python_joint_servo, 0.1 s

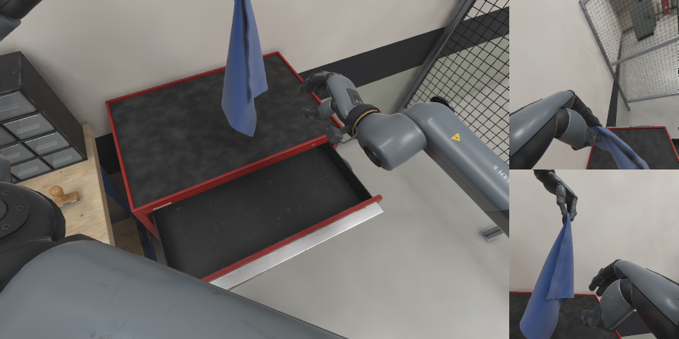R joints 37 43 -43 105 -149 25 -124, 577 65 1203, 29 65 -70, 82 21 53, 37, tips 17 20 123, 26 73 125, 6 73 124, -15 73 121. L joints 54 77 -30 106 80 -62 30, 651 253 1405, 15 -22 -96, -95 23 -20, 0, tips 15 -39 124, 24 -51 125, 6 -51 124, -13 -47 121. Torso joints 881. Camera 115 23 1622, 50 18 -84, 34 -94 0
right.servo_j([0.641, 0.758, -0.751, 1.838, -2.600, 0.444, -2.161])
right.gripper.move(0.037)
right.move_thumb(0.017, 0.020, 0.123)
right.move_index(0.026, 0.073, 0.125)
right.move_middle(0.006, 0.073, 0.124)
right.move_ring(-0.015, 0.073, 0.121)
left.servo_j([0.945, 1.340, -0.529, 1.852, 1.399, -1.090, 0.532])
left.gripper.move(0.000)
left.move_thumb(0.015, -0.039, 0.124)
left.move_index(0.024, -0.051, 0.125)
left.move_middle(0.006, -0.051, 0.124)
left.move_ring(-0.013, -0.047, 0.121)
torso.move(0.881)

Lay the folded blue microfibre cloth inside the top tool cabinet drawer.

right.servo_j([0.607, 0.731, -0.731, 1.813, -2.567, 0.466, -2.113])
right.gripper.move(0.036)
right.move_index(0.026, 0.074, 0.124)
right.move_middle(0.006, 0.074, 0.124)
right.move_ring(-0.015, 0.072, 0.121)
left.servo_j([0.944, 1.341, -0.529, 1.855, 1.398, -1.090, 0.535])
left.move_thumb(0.022, -0.076, 0.104)
left.move_index(0.022, -0.029, 0.114)
left.move_middle(0.006, -0.041, 0.119)
left.move_ring(-0.012, -0.047, 0.121)
